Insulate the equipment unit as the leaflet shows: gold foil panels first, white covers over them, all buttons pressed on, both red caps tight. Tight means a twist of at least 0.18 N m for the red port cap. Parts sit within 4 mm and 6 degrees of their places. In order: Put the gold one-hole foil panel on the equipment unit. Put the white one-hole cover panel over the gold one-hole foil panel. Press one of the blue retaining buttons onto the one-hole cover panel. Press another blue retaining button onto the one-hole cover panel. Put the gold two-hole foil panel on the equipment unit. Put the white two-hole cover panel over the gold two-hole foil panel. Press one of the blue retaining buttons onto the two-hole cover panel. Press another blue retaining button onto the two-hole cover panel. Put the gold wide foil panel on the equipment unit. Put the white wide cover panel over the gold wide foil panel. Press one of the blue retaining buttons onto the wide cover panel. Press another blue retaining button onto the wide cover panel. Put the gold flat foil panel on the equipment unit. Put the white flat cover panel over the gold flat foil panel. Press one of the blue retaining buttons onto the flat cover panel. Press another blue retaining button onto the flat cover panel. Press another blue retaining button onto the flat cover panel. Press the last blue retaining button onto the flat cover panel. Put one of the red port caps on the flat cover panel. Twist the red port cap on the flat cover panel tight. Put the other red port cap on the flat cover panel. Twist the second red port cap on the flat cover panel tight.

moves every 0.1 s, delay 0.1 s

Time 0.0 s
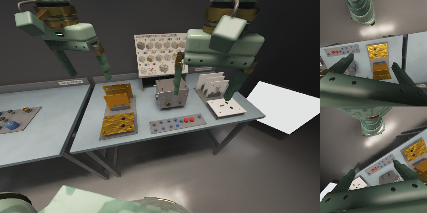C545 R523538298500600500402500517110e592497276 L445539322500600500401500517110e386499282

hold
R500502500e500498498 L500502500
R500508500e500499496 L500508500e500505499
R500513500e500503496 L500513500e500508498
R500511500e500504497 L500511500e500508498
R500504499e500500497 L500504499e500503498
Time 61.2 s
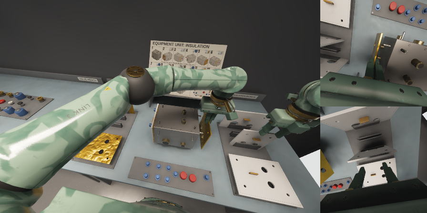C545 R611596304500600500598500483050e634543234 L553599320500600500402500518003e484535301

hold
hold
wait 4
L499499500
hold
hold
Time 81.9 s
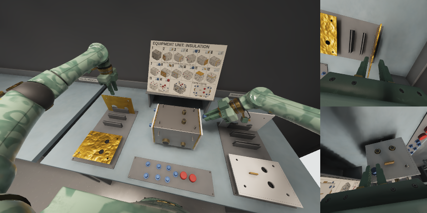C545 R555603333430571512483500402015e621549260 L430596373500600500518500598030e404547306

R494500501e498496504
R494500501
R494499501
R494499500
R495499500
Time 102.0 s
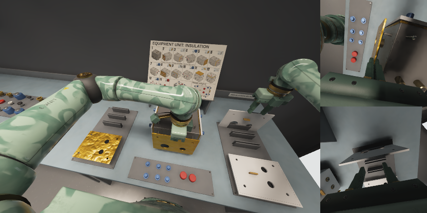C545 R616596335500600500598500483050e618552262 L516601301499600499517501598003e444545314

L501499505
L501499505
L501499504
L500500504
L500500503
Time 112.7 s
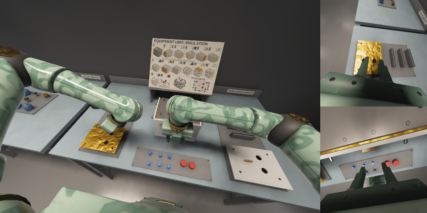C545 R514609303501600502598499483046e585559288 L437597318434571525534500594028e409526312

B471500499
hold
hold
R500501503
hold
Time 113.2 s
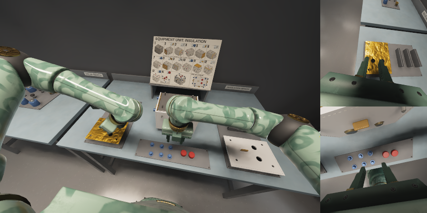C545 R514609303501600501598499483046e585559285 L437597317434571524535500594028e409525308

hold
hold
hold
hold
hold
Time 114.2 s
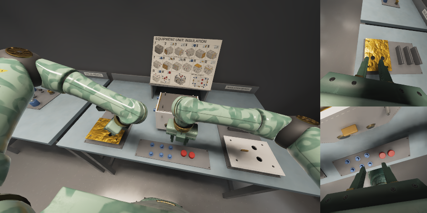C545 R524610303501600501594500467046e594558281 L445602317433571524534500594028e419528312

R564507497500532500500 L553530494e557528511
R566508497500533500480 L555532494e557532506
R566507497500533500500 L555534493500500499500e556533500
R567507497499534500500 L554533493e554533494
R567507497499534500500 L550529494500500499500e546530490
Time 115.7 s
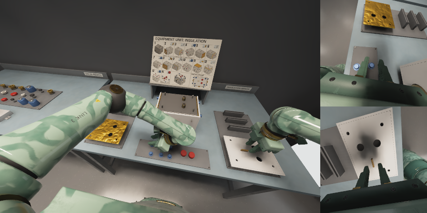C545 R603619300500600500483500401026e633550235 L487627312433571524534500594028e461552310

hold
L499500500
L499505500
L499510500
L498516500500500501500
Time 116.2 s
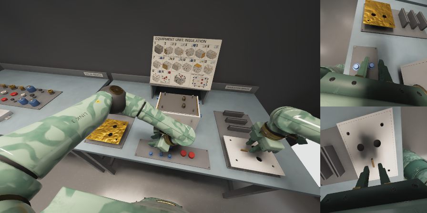C545 R603619300500600500483500401026e633550235 L486629312433571524534500594028e461554310

L498519500
L499515500
L500509500
L500504500
hold
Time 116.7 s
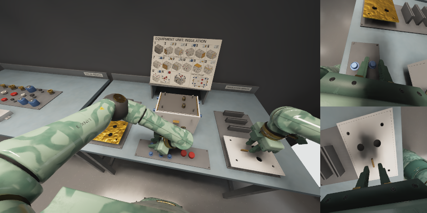C545 R603619300500600500483500401026e633550235 L486636313433570524534500594028e461560308

hold
L500500500500500500472
hold
hold
L500499499
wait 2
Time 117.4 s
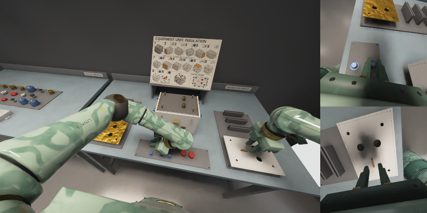C545 R603619300500600500483500401026e633550235 L486636313433570524534500594015e461560308

hold
L500496500
L500490500501500499500
L503482500504498497500
L508477499508495494500e501480505
L516477499515491489500e503479504
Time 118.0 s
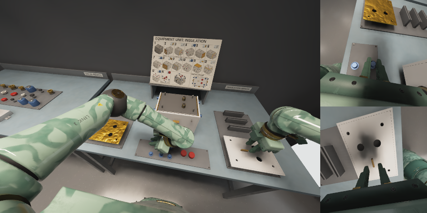C545 R603619300500600500483500401026e633550235 L487631313435571526532495595015e461556309

L522481499521487484500
L525484500523485480500
L527486501524484478500
L528487501523483476500e507486499
L528486502521483474500
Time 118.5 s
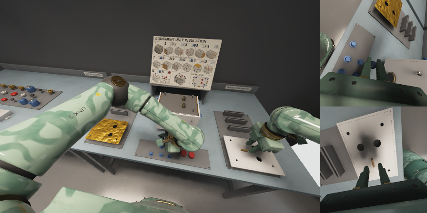C545 R603619301500600500483500401026e633550235 L501621313454578543493449586015e466543310

L528485503519483473500
L528485502518483472500
L528485502517482471500
L528486503515482470500e501493500
L528486503513483469500
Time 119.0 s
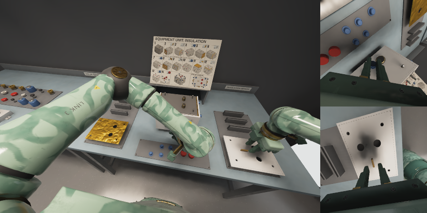C545 R603620301500600500483500401026e633550235 L517613315479579558438443555015e469537309

L528487503511483468500
L530487504509484467500
L529488504507484467500
L525489504505486471500
L521491503504489476500
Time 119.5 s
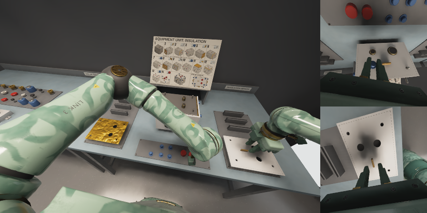C545 R603619301500600500483500401026e633550235 L531607316503574567405481526015e469536309

L513494502502494484500
L506497501501497492500
L502499501
hold
hold
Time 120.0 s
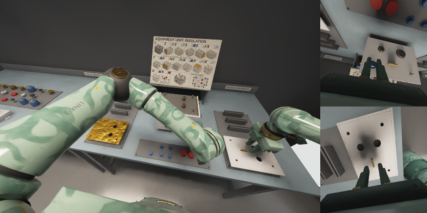C545 R603619301500600500483500401026e633550235 L536605318512571570401500517015e469538309

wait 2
L500499501
L500499503499500499500
L500499504
L500499504499500500500
L501499504
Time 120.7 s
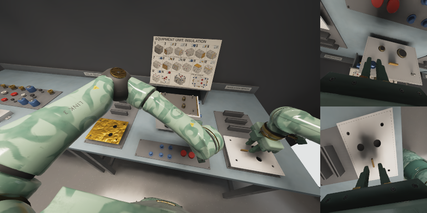C545 R603619301500600500483500401026e633550235 L536605319512571569401500517015e469538309

L501499504
L501499505
L500500505
L500500505
L501500505
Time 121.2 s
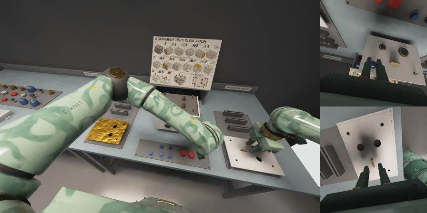C545 R603619301500600500483500401026e633550235 L537605322512572569401500517015e468539310

L501499505
L500499505
L500499505
L501499505
L501499506
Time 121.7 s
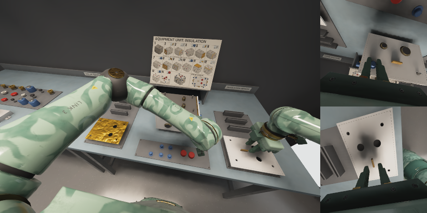C545 R603619301500600500483500401026e633550235 L537605324512572568401500517015e467539310

L501499508
L501499509
L501499511
hold
L500500502500500500500
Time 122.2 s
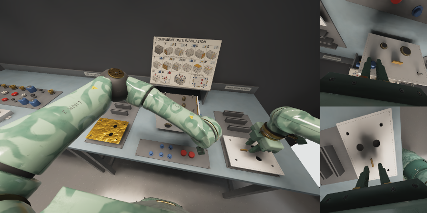C545 R603619301500600501483501401026e633550236 L538605325512573567401500517015e467539311

L500500501501500500500
hold
hold
L500500502
hold
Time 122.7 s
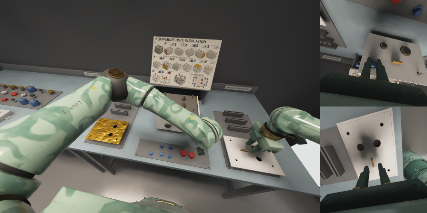C545 R603619301500600500483500401026e633550235 L538605324511573568401500517015e467539310

L500500500500500500500
hold
hold
hold
L500500500500500500513
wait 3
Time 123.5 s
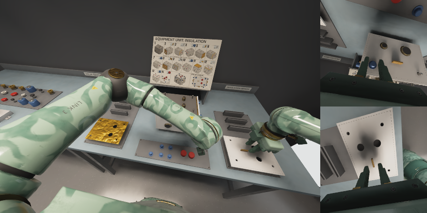C545 R603619301500600500483500401026e633550235 L538605324511573568401500517028e467539310

hold
L499499500
L499499500501500500500
L498499495
L496500488500501502500
L489503484499505509500
L482507484498508517500
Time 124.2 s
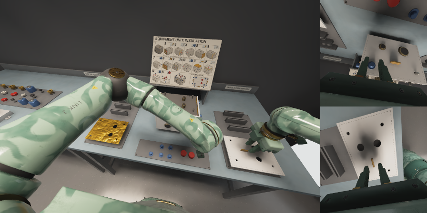C545 R603619301500600500483500401026e633550235 L535605320510573568402494520028e467538310

L475511487496512526500
L470514490494516532500
L467514491492518534500
L467514490490519535500
L468514488487519534500
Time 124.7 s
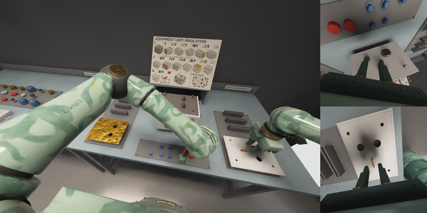C545 R603619301500600500483500401026e633550235 L521611315489579560424454546028e468536310

L468514487485519533500
L468514487483519532500e499510500
L468514486481519530500
L469514486480519529500
L469513487478519528500
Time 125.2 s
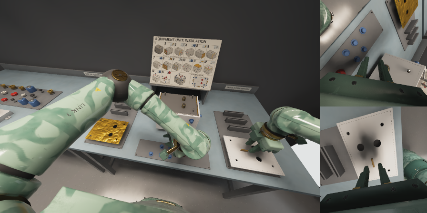C545 R603619301500600500483500401026e633550235 L503620308458580544486447584028e468541310

L469513487476518527500
L469513488475518525500e491518501
L472511489476516521500e490518501
L476509490478513517500e493515500
L484506494485508512500e496510499
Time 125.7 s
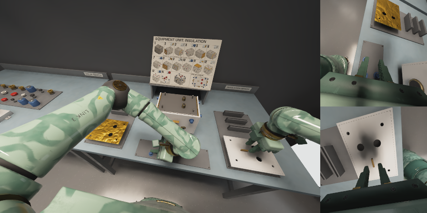C545 R603619301500600500483500401026e633550235 L489626302438574528528487595028e465548310

L492503497493504506500
L497501498498502502500
hold
hold
L500499500500499500500
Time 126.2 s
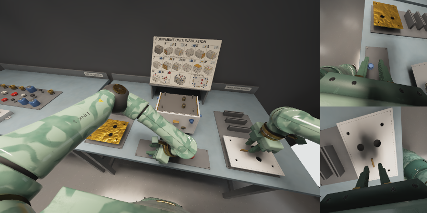C545 R603620301500600500483500401026e633550235 L485627301434571524534500594028e463551310

hold
hold
L499505499
L499511499
L499517499
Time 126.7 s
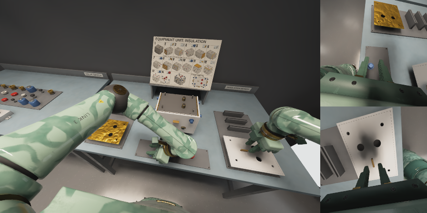C545 R603620301500600500483500401026e633550235 L485629301433571524533500594028e463551310

L499519499
L499515499
L500509499
L500504500
hold
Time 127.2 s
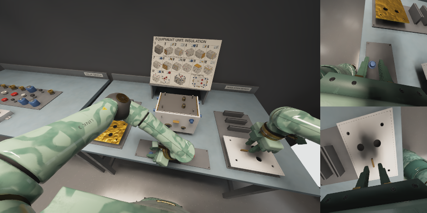C545 R603620301500600500483500401026e633550235 L485636301433571524534500594028e464558308

L500500499
L500500499500500500472
hold
hold
hold
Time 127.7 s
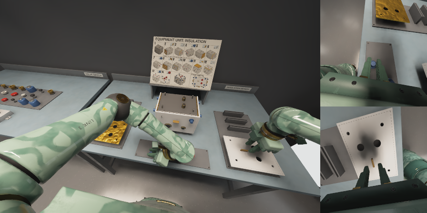C545 R603620301500600500483500401026e633550235 L485636300433571524534500594015e464559307

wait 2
L500495500
L500490500501500500500
L501484502504498498500
L502481506508495494500e497483506
L505484511515491489500e493484507
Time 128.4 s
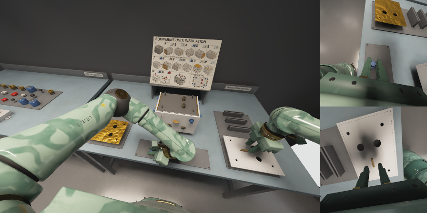C545 R603620301500600500483500401026e632550235 L486630302436572526530493595015e463553309

L507489514521488484500e492485506
L508490515523485480500e490485506
L508488514524484477500e488483506
L507486513523483476500e488483505
L507485512521483475500
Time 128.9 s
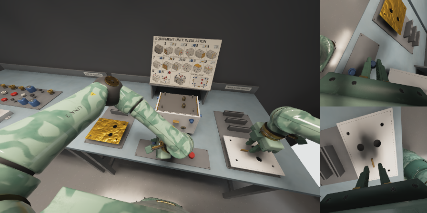C545 R603619301500600500483500401026e633550235 L490624309455578543492449586015e458544312

L507484512519483473500
L507483512518483472500
L507483511516482471500
L507483511515482471500e479493504
L507483511513482470500
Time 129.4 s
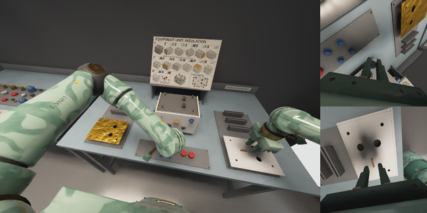C545 R603620301500600500483500401026e633550235 L494616315478580556443443559015e451537314

L507484511511483469500
L508484512509483467500
L508484512507484467500
L507486511505486471500
L506489509504489476500
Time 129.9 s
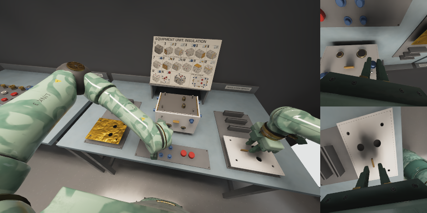C545 R603619301500600500483500401026e633550235 L498607322504574567405481526015e437537315

L504493506503493485500
L502497503501497493500
L501499501500499497500
L500499500
hold
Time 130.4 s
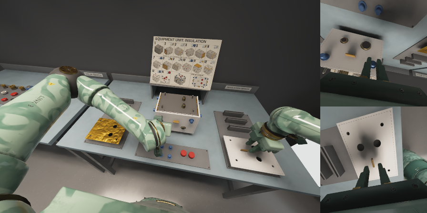C545 R603619301500600500483500401026e633550235 L499605324512571569401500517015e431540315

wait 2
L500500502
L500499503
L500499504
L501499504499500501500
L501499505
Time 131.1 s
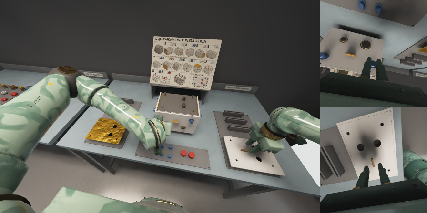C545 R603619301500600500483500401026e633550235 L499605326512571569401500517015e430539315

L501499505
L501499505
L501500504
L501500505
L500500505
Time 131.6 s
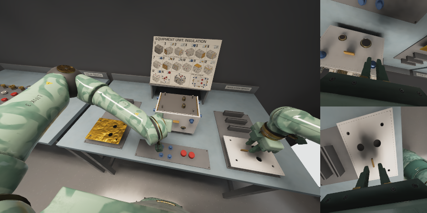C545 R603619301500600500483500401026e633550235 L500604328511572569401500517015e430539314

L500499505
L501499505
L501499505
L500500505
L501499507
